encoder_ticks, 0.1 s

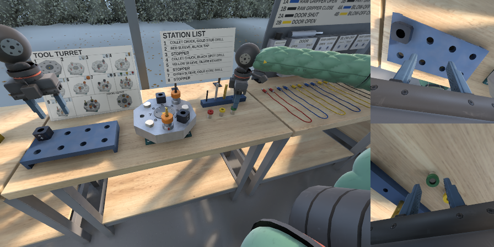R joints 125 83 -123 122 -85 89 -16, 589 -501 67, 0 0 -100, -80 60 0, 44. L joints 127 44 -123 114 112 -75 57, 696 195 150, 0 0 -100, -4 -100 0, 58. Torso joints 490. Base. Camera 136 -37 458, 69 -31 -65, -41 -91 0
3474,2989,649,3431,1076,3064,1868,44,3498,2551,648,3342,3323,1190,2695,58,490,0,0,2048

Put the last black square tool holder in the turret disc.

3474,2989,648,3430,1076,3063,1867,44,3481,2593,630,3326,3293,1187,2596,58,490,0,0,2048
